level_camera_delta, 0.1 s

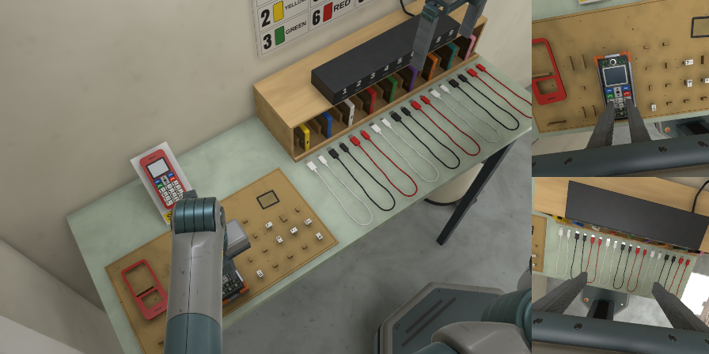R 305 629 679, 0 100 0, 80 0 60, 128. L -145 862 299, 0 100 0, 85 0 53, 22. Base. Camera 904, -6 85 53, 100 7 0

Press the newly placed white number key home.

R500500500500500500500 L500497500500500500506 B500500500
